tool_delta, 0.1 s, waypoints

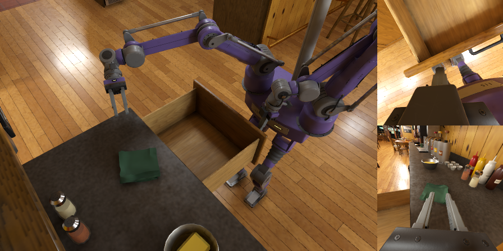R -247 752 692, 28 34 -90, -95 0 -30, 29. L 341 970 791, -17 98 -6, -33 0 94, 0. Camera 1149, 1 77 64, 100 -1 0

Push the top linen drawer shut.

R499501500 L515495505
